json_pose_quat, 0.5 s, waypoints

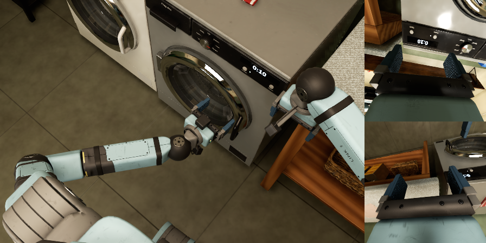R 585 80 965, 0 0 -100, 0 100 0, 94. L 569 287 756, 99 -9 -14, 9 100 0, 94. Camera 103 24 1836, 32 28 -91, 65 -76 -1
{"right": {"position": [0.585, 0.080, 0.965], "rotation": [0.000, 0.000, -1.000, 0.000], "gripper": 0.094}, "left": {"position": [0.569, 0.287, 0.756], "rotation": [0.656, 0.033, 0.753, -0.030], "gripper": 0.094}}

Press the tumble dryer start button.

{"left": {"position": [0.567, 0.288, 0.756], "rotation": [0.656, 0.032, 0.753, -0.030]}}
